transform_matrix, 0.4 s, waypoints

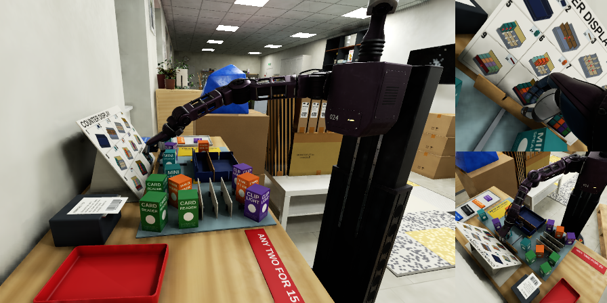R 669 -379 82, 7 -1 -100, 96 -26 7, 15, tips 13 26 104, 20 54 105, 6 53 105, -8 34 56, -18 33 50. Base. Camera 781 471 386, -43 -85 -30, -90 44 4
matrix: 0.258 0.964 0.066 0.669 0.966 -0.258 -0.010 -0.379 0.008 0.067 -0.998 0.082; gripper: 0.015; thumb: 0.013 0.026 0.104; index: 0.020 0.054 0.105; middle: 0.006 0.053 0.105; ring: -0.008 0.034 0.056; little: -0.018 0.033 0.050
base: 0.000 0.000 0.000

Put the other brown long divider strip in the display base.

matrix: 0.261 0.963 0.069 0.670 0.965 -0.260 -0.015 -0.380 0.004 0.070 -0.998 0.081; thumb: 0.013 0.025 0.105; middle: 0.006 0.053 0.104; ring: -0.008 0.034 0.055
base: 0.000 0.001 0.001
